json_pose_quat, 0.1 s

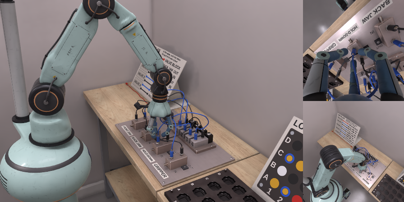R 355 -176 93, -8 -2 -100, 97 24 -9, 29, tips 0 -24 145, 19 11 146, -20 11 145. Camera -279 -1015 755, 53 73 -44, 81 -59 -2
{"arm": {"position": [0.355, -0.176, 0.093], "rotation": [0.028, -0.617, -0.786, 0.033], "gripper": 0.029, "thumb": [0.000, -0.024, 0.145], "index": [0.019, 0.011, 0.146], "middle": [-0.020, 0.011, 0.145]}}

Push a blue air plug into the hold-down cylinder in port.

{"arm": {"position": [0.355, -0.176, 0.091], "rotation": [0.025, -0.621, -0.783, 0.029], "gripper": 0.026, "thumb": [0.000, -0.021, 0.147], "index": [0.018, 0.011, 0.146], "middle": [-0.018, 0.011, 0.147]}}
